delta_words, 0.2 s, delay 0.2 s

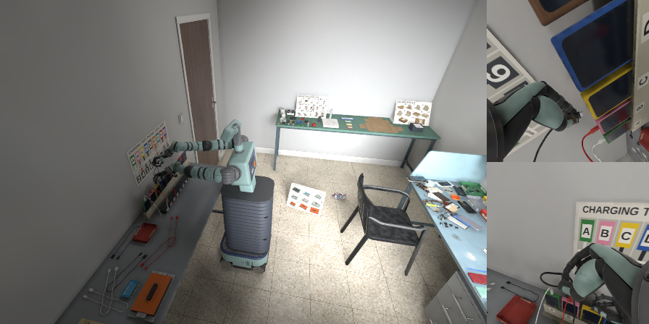R -627 965 1392, -22 70 -68, -97 -9 22, 0, tips 15 32 91, 16 43 92, 6 37 54. L -705 1181 1496, -24 31 -92, 97 1 -25, 1, tips 12 -29 104, 16 -42 105, 3 -44 105. Base. Camera 2147, -1 55 83, 100 1 0

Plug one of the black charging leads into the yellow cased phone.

R down 3 away 1 tipaway 0t500505497i500496498m500500501 L down 4 tipaway 0 close 1t502486496i501507498m500503498 B500500500
